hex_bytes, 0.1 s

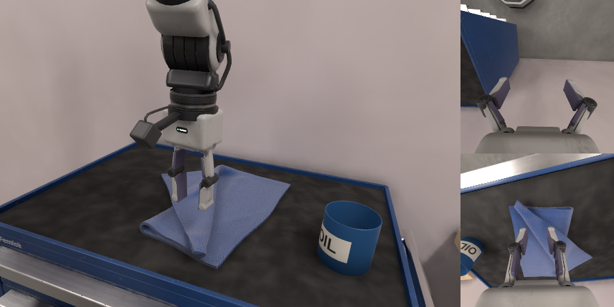R -45 235 427, 0 100 0, -88 0 48, 36. L -610 122 659, 0 100 0, -94 0 34, 96. Camera 321, 2 36 93, 100 -5 0

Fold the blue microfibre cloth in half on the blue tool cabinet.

7278E88018098057D6A077FA8088048008007FF000
